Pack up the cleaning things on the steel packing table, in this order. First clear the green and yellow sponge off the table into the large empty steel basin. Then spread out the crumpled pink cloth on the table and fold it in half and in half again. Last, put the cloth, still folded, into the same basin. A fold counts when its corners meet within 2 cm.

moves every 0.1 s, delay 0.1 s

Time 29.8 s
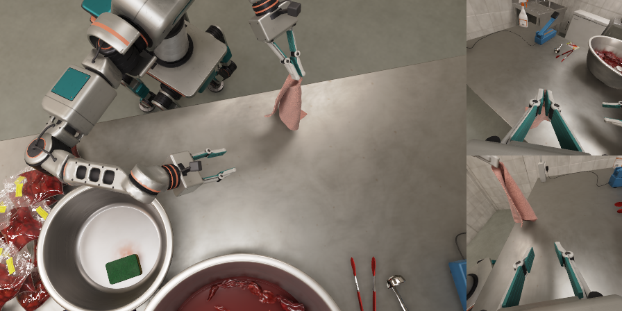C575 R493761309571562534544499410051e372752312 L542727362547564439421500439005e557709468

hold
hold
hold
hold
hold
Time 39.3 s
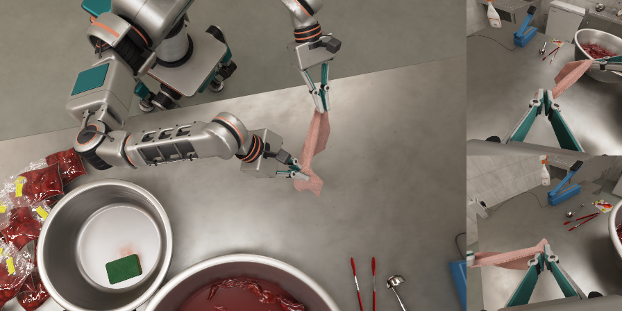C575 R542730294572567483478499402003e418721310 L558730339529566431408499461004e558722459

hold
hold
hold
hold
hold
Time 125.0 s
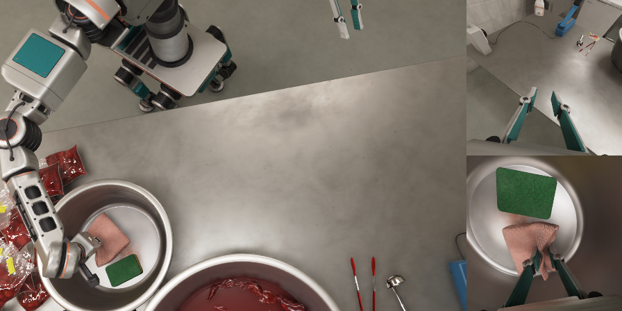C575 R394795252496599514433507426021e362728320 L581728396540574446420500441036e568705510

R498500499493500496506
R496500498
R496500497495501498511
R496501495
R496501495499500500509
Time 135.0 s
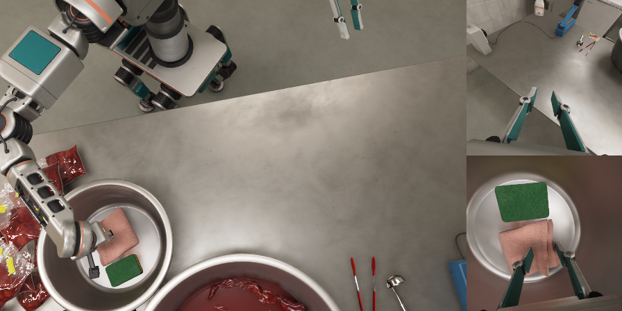C575 R398791255490599500416491447054e355727323 L581728395540574446420500440036e568705510

R490467509503500493511
R486469516504500490500
R484472519505500488507
R484473522505500487500
R484475521505500487500
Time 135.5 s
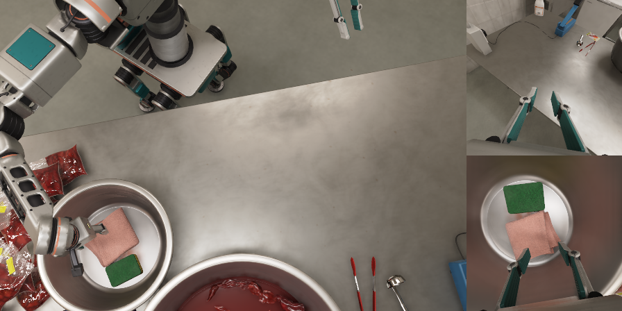C575 R394778260503600504415504447072e347725328 L581728396540574446420500441036e568705510

R489482516504500490500
R493490509
hold
hold
hold
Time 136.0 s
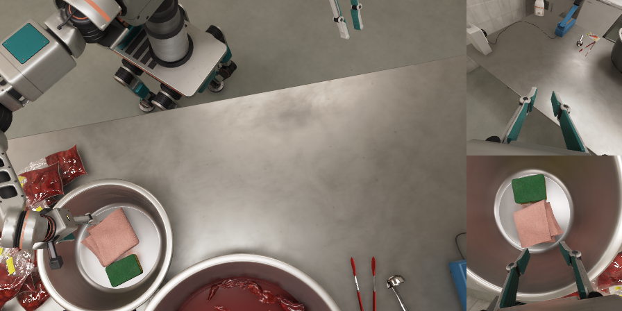C575 R391774264511599507416514447072e343724331 L581728395540574446420500440036e568705510

hold
R499512498503513502481
R498524495505526505465
R496535494507535507500
R496539493506535507482
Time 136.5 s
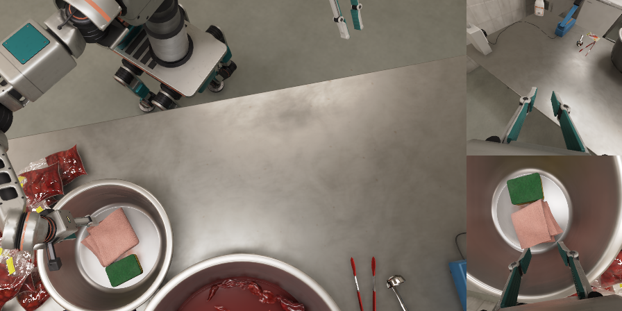C575 R390779263510599509407512466037e344725330 L581728396540574446420500441036e568705510

R497536495504526505500
R498531497502516503500
R499527499501508501500
R500525500
R500518500
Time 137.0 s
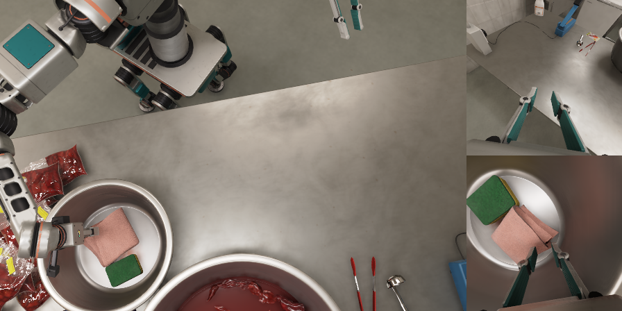C575 R389790262508599512401509489036e346726329 L581728396540574446420500441036e568705510

hold
hold
hold
hold
R502501500500500502500
R503501500499500504491
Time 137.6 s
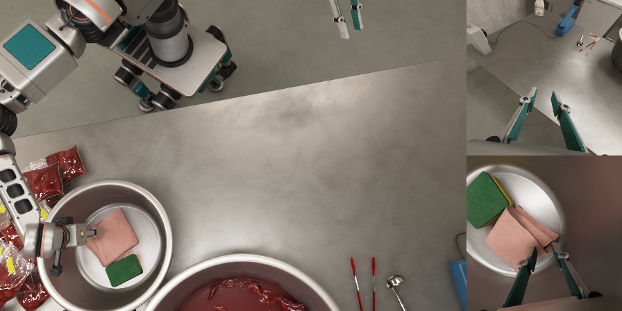C575 R389794262507599512401509490036e346726329 L581728396540574446420500440036e568705510

R505501501499500505500
R506501501499500505490
R506501501500500504490
R506501500500500503490
R507501500500500503491
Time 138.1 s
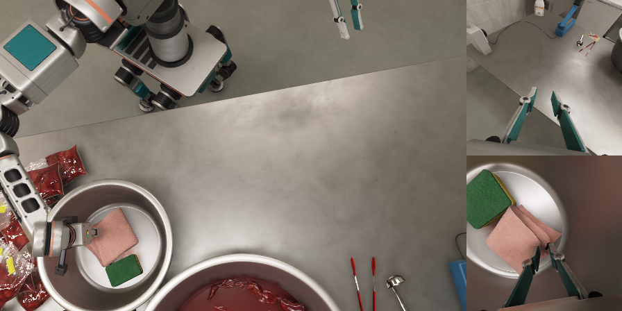C575 R391794262502599511401503490016e348726328 L581728396540574446420500440036e568705510

R507500501500500503492
R506500501500500503495
R505500501
R503499500
R501499500500500500500
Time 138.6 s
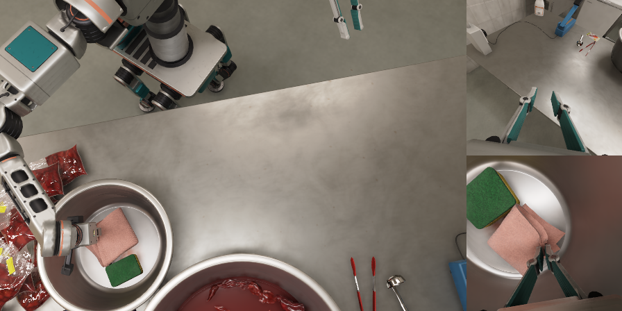C575 R393794262499599511401500490006e349727326 L581728396540574446420500440036e568705510

hold
hold
R499498500500500502510
R498497500499500504500
R497496500499500507500
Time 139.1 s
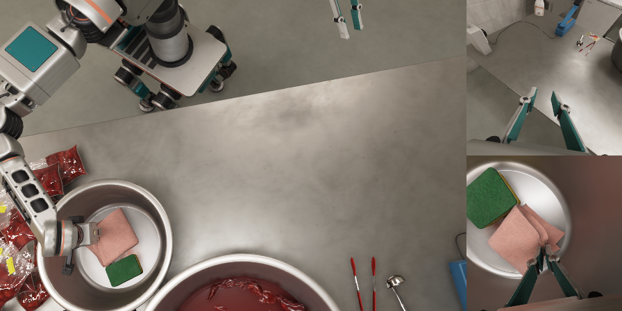C575 R393793262497599511401498490006e350727326 L581728395540574446420500440036e568705510

R497496500499500510500
R498497500499500510500
R500497499499500509500
hold
hold
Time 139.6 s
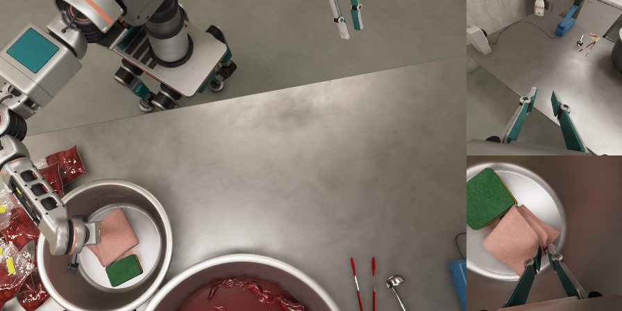C575 R393792262486599509401487490016e352727324 L581728395540574446420500440036e568705510

hold
hold
hold
R500501503500500499500
R499501505500500498500
R499502507500500497500
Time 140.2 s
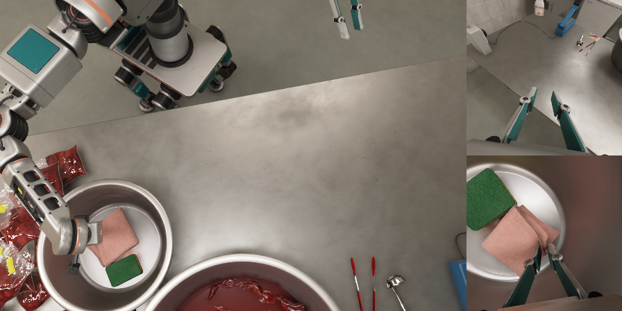C575 R393792262486599509401486490016e352727325 L581728395540574446420500441036e568705510

R499503507501500497493
R501503505501500496500
R502503503501500495492
R503502502501500494495
R503501501500500494500
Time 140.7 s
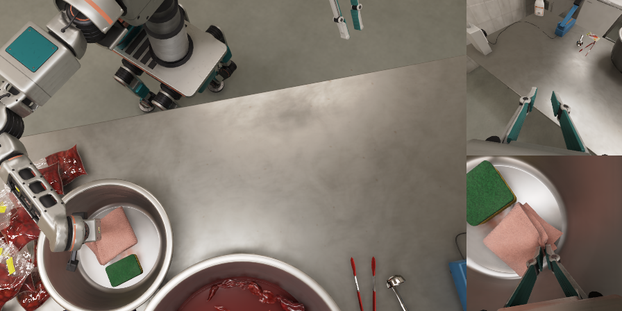C575 R393793264490599510401491490006e349726326 L581728395540574446420500441036e568705510

R502500500500500495500
hold
hold
hold
hold
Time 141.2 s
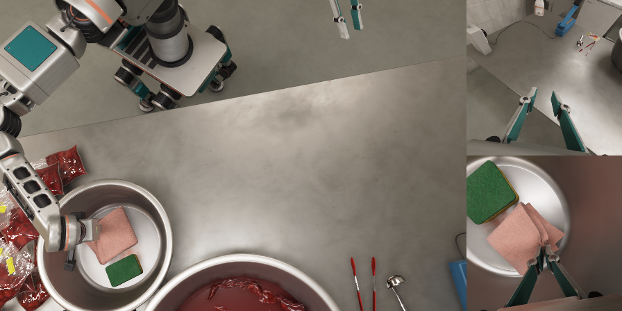C575 R394793265495599510401496490005e348726327 L581728396540574446420500440036e568705510

R504487500499498499500
R507474500497496498500
R509463500495494497500e494500502
R509459501494493497500
R510458501494493497500
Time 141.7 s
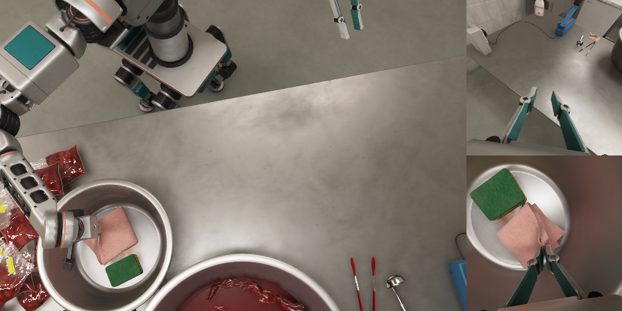C575 R396784265497600505401498485005e347726328 L581728396540574446420500440036e568705510

R510460500495494497500
R507471500496496498500
R504483500
hold
R500498500500499500500
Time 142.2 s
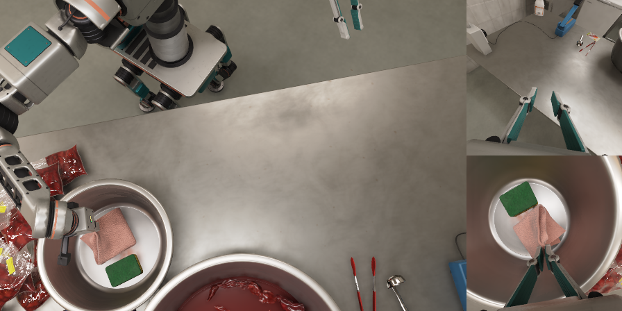C575 R398774265500600500402500480005e346725329 L581728396540574446420500440036e568705510

hold
R500500500
R500502500
R497511500501502500500
R494521500502504500500
R490529500503505500500
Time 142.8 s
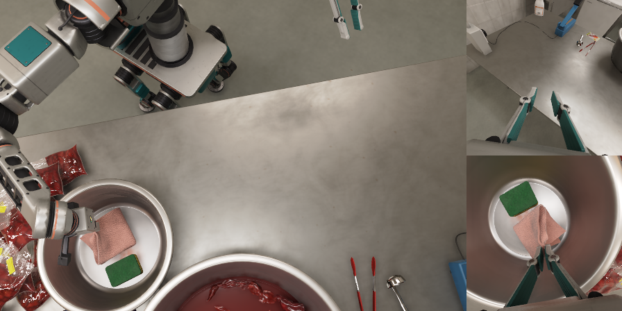C575 R398776265499600501402500481005e346725329 L581728396540574446420500441036e568705510

R489533500503506500500
R489534500503506500500
R489533500503506500513
R491523500502505500500
R492513500
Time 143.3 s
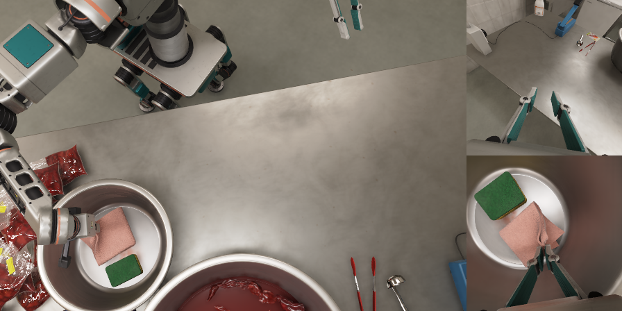C575 R394788265499600505401500488007e345726330 L581728395540574446420500441036e568705510

R493504500
R494500500
R495499500
R497499499
hold
